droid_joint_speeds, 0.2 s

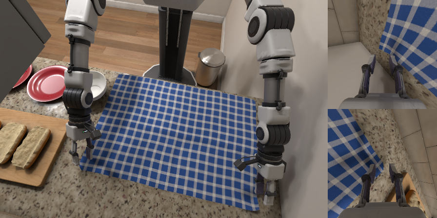R joints 96 -7 40 6 -9 116, 883 -155 43, 73 9 -68, 64 -45 62, 36. L joints 94 16 36 -4 -8 92, 866 469 39, 73 20 -66, -64 -17 -75, 36. Torso joints 741. Camera 925 139 632, -45 -8 -89, -21 98 1

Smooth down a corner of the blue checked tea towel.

[0.05, 0.01, 0.05, 0.04, 0.01, -0.04, 0.62, 0.03, 0.01, 0.03, 0.00, 0.00, -0.01, 0.63, 0.001]
